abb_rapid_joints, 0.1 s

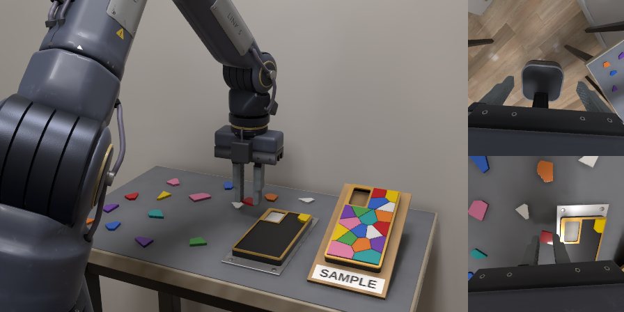R joints 18 33 -43 96 15 43 -20, 335 -540 48, 1 0 -100, -69 -73 -1, 23. L joints -39 35 -5 82 -14 75 39, 446 -8 251, 0 0 -100, 0 -100 0, 110. Torso joints 505. Base. Camera -485 -191 437, 88 -35 -33, -37 -93 0
T_ROB_R: MoveAbsJ [18.0,32.7,-43.1,96.3,15.1,42.6,-19.6], vmax, fine, tool0;
T_ROB_R: g_MoveTo 22.7;
T_ROB_L: MoveAbsJ [-38.6,34.7,-5.1,82.4,-14.1,74.9,39.2], vmax, fine, tool0;
T_ROB_L: g_MoveTo 110.0;
Set_torso [504.8];
Set_base [0.0,0.0,0.0];

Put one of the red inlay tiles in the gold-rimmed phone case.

T_ROB_R: MoveAbsJ [18.3,34.5,-48.7,94.1,21.3,45.1,-1.0], vmax, fine, tool0;
T_ROB_R: g_MoveTo 17.4;
